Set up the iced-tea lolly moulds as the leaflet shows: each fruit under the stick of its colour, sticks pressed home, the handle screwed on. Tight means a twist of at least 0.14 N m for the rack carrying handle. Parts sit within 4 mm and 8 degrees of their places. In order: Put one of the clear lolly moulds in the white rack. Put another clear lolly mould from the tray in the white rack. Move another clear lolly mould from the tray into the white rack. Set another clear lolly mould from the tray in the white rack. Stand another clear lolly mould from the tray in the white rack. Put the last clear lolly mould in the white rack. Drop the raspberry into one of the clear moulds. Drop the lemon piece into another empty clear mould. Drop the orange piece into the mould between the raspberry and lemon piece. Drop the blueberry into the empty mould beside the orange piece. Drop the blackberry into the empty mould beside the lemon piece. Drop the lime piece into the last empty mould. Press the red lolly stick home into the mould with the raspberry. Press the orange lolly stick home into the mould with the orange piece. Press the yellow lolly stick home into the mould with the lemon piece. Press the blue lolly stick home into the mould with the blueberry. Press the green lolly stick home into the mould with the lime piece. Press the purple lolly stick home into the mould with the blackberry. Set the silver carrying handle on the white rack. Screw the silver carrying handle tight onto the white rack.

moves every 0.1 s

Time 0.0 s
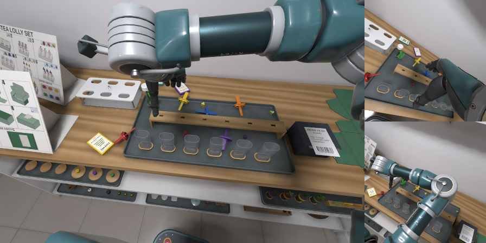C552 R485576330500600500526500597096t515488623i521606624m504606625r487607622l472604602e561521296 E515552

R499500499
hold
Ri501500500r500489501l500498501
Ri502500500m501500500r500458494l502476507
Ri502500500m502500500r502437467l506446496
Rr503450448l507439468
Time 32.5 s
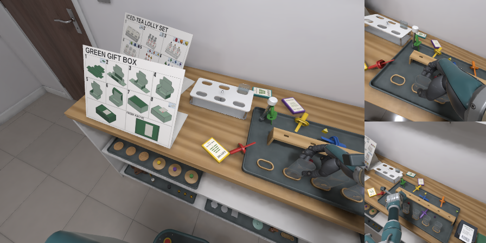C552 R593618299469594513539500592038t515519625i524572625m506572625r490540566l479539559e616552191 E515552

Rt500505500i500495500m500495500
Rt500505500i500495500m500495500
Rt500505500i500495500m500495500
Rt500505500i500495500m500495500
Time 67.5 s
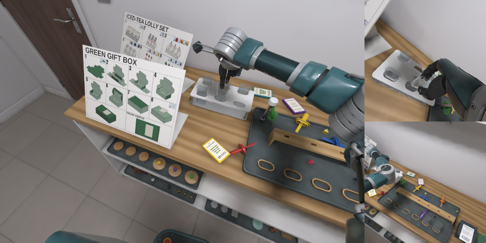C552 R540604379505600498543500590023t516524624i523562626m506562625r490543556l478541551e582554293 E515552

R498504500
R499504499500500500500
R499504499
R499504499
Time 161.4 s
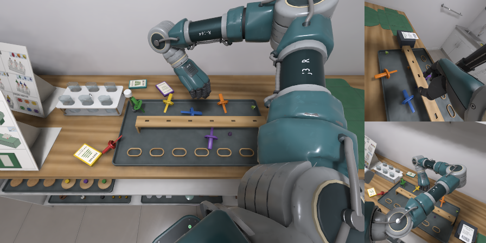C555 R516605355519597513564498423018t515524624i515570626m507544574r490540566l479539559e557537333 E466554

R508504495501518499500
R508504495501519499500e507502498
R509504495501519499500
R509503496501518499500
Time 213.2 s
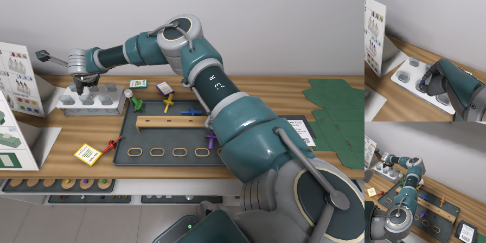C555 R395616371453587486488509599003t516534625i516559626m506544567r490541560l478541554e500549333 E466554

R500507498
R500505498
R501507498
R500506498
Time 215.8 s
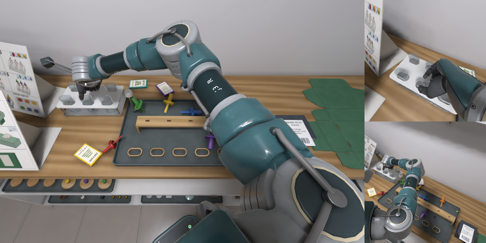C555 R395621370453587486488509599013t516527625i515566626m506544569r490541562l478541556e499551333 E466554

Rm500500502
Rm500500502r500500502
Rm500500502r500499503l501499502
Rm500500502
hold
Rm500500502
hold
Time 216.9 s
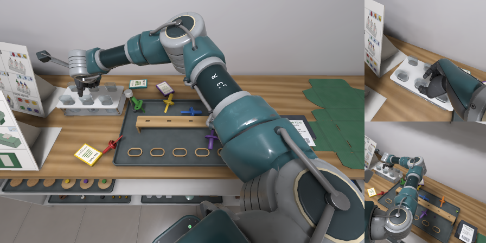C555 R398614369453587488491509599013t515527625i515566626m507544574r490540566l479540559e501548334 E466554

R536484489498512497500e523477506
R545490486498515496500
R550495484498516495500
R551495485498517495500
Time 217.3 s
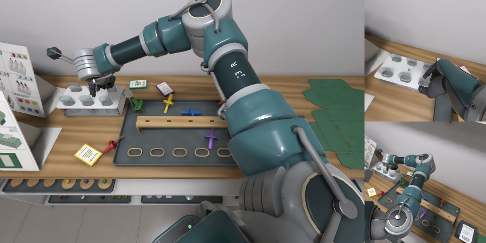C555 R417611364456589495513512598013t515527625i515566626m507544574r490540566l479540559e513539337 E466554

R552495486497517496500
R552495486497517496500
R552497486497517495500
R552498486497517495500
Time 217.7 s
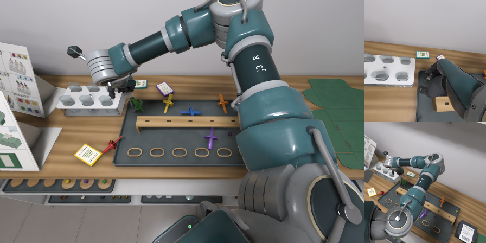C555 R441609359461592503540514590013t515527625i515566626m507544574r490540566l479540559e528534338 E466554

R550501487497517495500
R548504488497517496500e523496499
R548506488496518496500
R550505486496518497500
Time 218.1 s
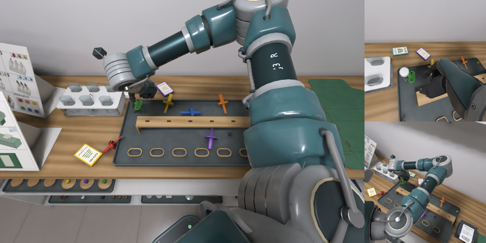C555 R459611355466594507560516579013t515527625i515566626m507544574r490540566l479540559e536533337 E466554

R551506485496517497500
R550507485496517497500
R550509486496518497500
R551509487496518497500
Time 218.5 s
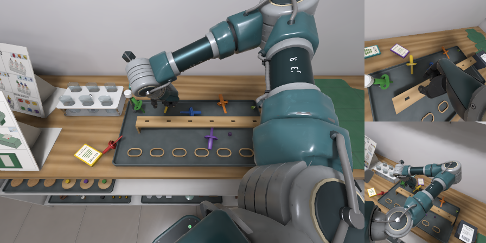C555 R480614350471595510578517561013t515527625i515566626m507544574r490540566l479540559e549536336 E466554

R553509487496517497500e536506491
R553507487496517497500
R553506486496517497500
R551506485496518497500
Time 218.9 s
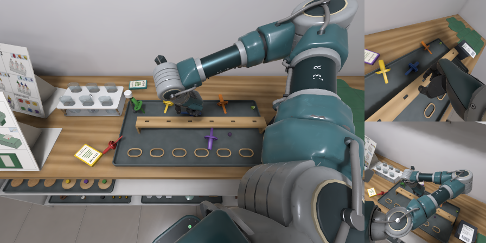C555 R503617344476597511591518539013t515527625i515566626m507544574r490540566l479540559e565539331 E466554

R550506485497518497500
R550506484497517497500
R549508482499515496500
R548510480502513495500
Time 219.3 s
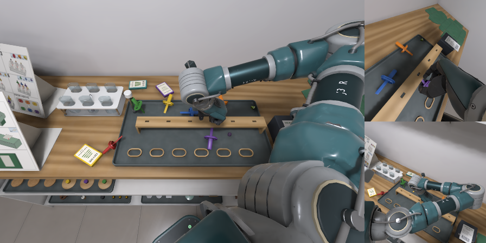C555 R524621338484598514598514516013t515527625i515566626m507544574r490540566l479540559e581545322 E466554

R546512480505512494500e534524473
R545514480506512494500
R542517483508510495500
R536521488512508495500
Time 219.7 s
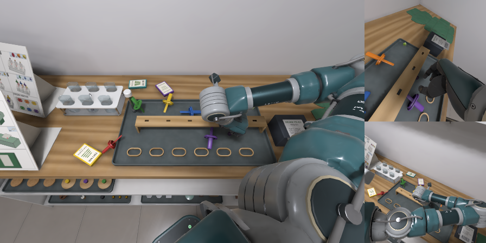C555 R542626331493597525600506502013t515527625i515566626m507544574r490540566l479540559e594553310 E466554

R527523493513505496500
R516521498511502497500
R508515500507501498500
R502509501
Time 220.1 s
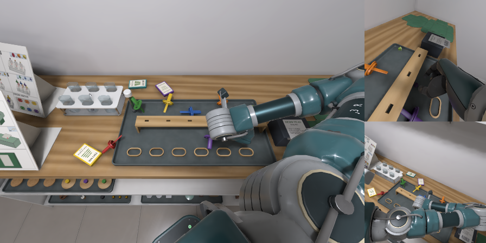C555 R549634331498592538600502499013t515527625i515566626m507544574r490540566l479540559e596555308 E466554

R500506500
R499506501
R499507501
R498507502501500500500
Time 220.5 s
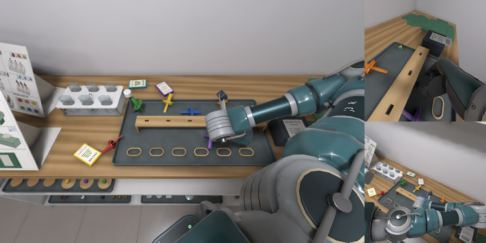C555 R549637332499592538600502499013t515527625i515566626m507544574r490540566l479540559e594555310 E466554

R498506502
R499504501
R500502500
R500501499
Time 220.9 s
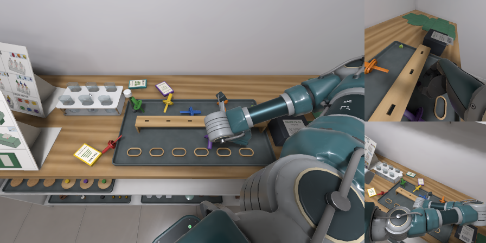C555 R549638333498592539600502499013t515527625i515566626m507544574r490540566l479540559e593555312 E466554

hold
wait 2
R499501499
R500503499
R500504499
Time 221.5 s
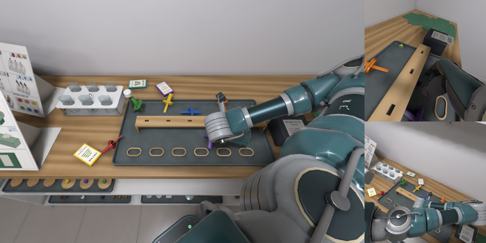C555 R549639333498592539600502499013t515527625i515566626m507544574r490540566l479540559e592555312 E466554

R499505500
R499506501e499504500
R499507502
R499507502
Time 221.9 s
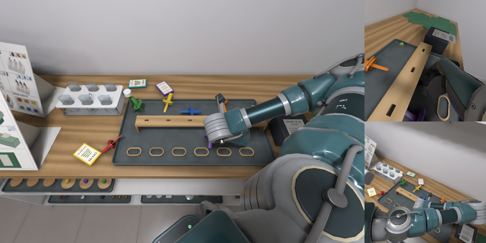C555 R549641334499592539600502499013t515527625i515566626m507544574r490540566l479540559e591556313 E466554

R499506502
R500505501
R500503500e502503497
Re503504496
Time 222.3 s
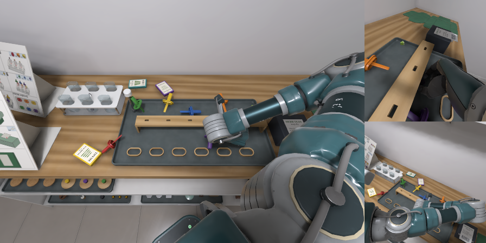C555 R549643335498592539600502499013t515527625i515566626m507544574r490540566l479540559e590556314 E466554

hold
Rt500500499
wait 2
R499500499i499501500
hold
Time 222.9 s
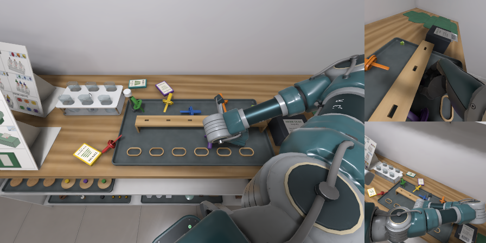C555 R549643335499592539600502499013t515527624i515566625m507544574r490540566l479540559e590557314 E466554

R498500499
hold
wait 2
Rt500504500i501495500
hold
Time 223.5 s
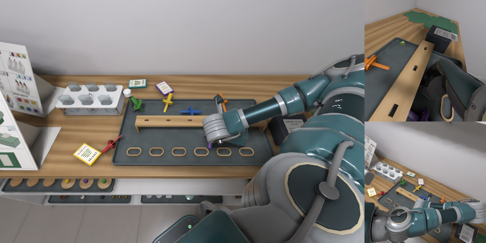C555 R548643335499592539600502499012t515528624i515566626m507544574r490540566l479540559e590557314 E466554

Ri501494500
Rt500503500i500494500
Rt500503501i500494500
Ri500494500
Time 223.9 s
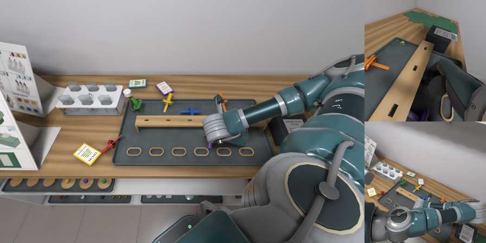C555 R548643335499592539600502499005t515532624i516560626m507544574r490540566l479540559e590557314 E466554

Rt500502499i501496498
Rt500505497i501493497m500499497r500500497l500500498
Rt500505498i501495498
R500500499t500507499i500495499m500500497r500500497l500500497
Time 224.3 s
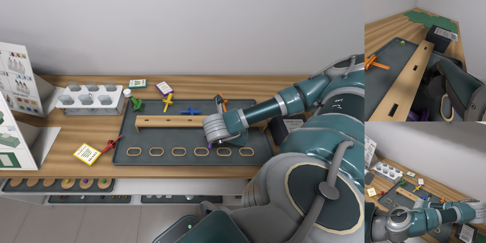C555 R548644335498592539600502499004t515532624i516558625m507543572r490540564l479540558e590557314 E466554

Rm500500497r500500497
R500499499t501506499i501495499m500500497r500501498l500500498
R500498498
R500495497
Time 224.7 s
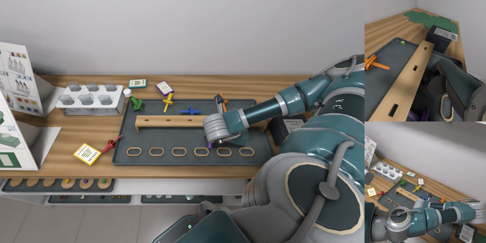C555 R548643335498592539600502499004t515532625i516559626m507544569r491541561l479540555e591557314 E466554

R500492496
R500491495
R500492495
R500492495
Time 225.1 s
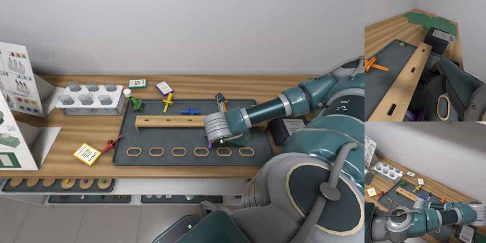C555 R549640334498592539600502499004t515532625i516559626m507543569r491541561l479540555e592556312 E466554

R500491496
R499491496
R499493496
hold
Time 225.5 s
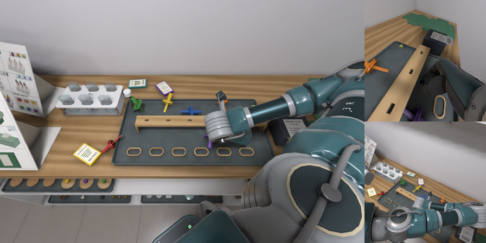C555 R548637333498592539600502499004t515532625i516559626m507543569r491541561l479540555e594556311 E466554

hold
hold
hold
R499490495499500500500
R498481492498500500500
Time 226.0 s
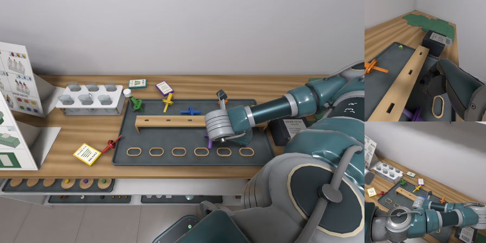C555 R548633331498593537600502499004t515532625i516559626m507543569r491541561l479540555e595556309 E466554

R492473494492499501500
R485471499486498503500
R473475507487495504500
R465482513491492504500
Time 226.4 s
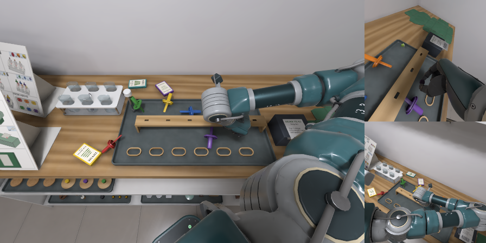C554 R540624332493597523600507503004t515532625i516559626m507543569r491541561l479540555e595554309 E466554

R459486516494491505500
R458486516495490505500
R457487515496489504500
R457489515497488504500
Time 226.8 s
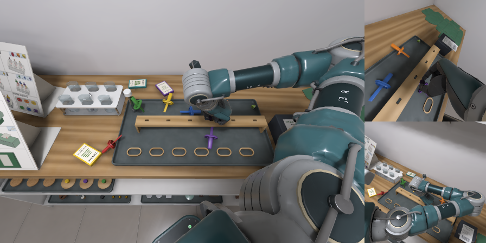C555 R520618340483598513597514520004t515532625i516559626m507543569r491541561l479540555e582551322 E466554

R456490513499487503500
R457489511501486502500
R457490510503485502500
R456492511503485502500
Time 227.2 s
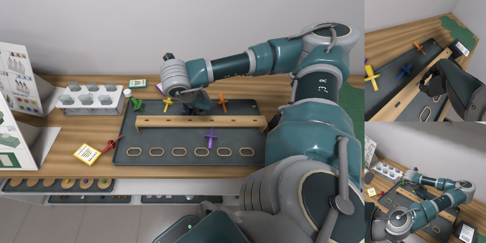C555 R504615344479597511591516537004t515532625i516559626m507543569r491541561l479540555e572549328 E466554

R456491511503485502500
R456490510503485502500
R456489509503484502500
R456490508503484502500e472490509
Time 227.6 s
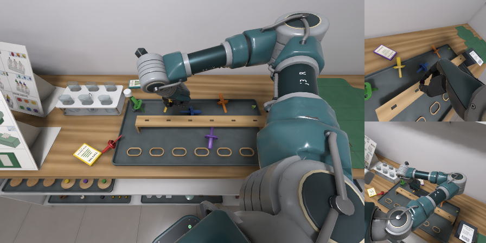C555 R486611349474596509581516557004t515532625i516559626m507543569r491541561l479540555e559547334 E466554

R455490509503485502500e472490508
R455489510503485502500
R454489510503485502500
R454489510503485502500
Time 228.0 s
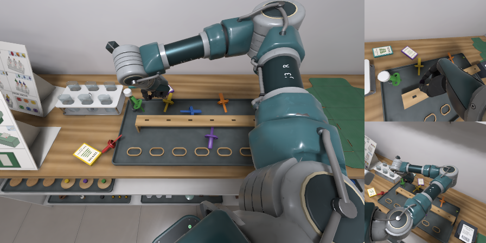C555 R467606354470595507566515574004t515532625i516559626m507543569r491541561l479540555e546543337 E466554

R454491510503485503500
R454493510503485503500
R455499510503484503500t501507498m500500499r499501499l500501499
R456504511504483504500i500493498
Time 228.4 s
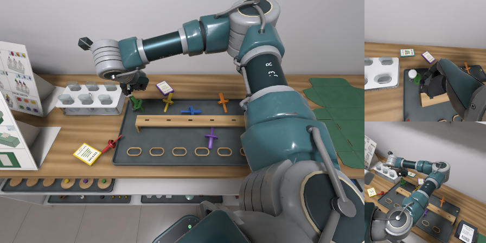C555 R448605359466594503547514587003t515533624i516559626m507544568r490541561l479540555e535542339 E466554

R458507514504483505500m500500498r500501498
R459508515504483505500i501493498l500500499
R459508516504483505500r500500499
R459509515504483505500
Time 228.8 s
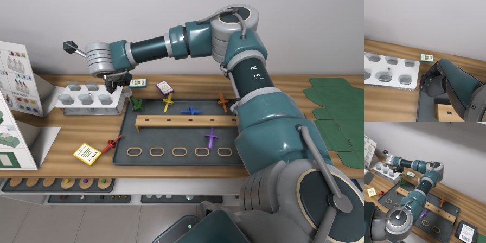C555 R430608366460592498523512597003t515533624i516559626m507544567r490542559l478540554e527546339 E466554

R461512514503484505500e481509499
R465516512503486505500
R477517508502491503500
R489517503
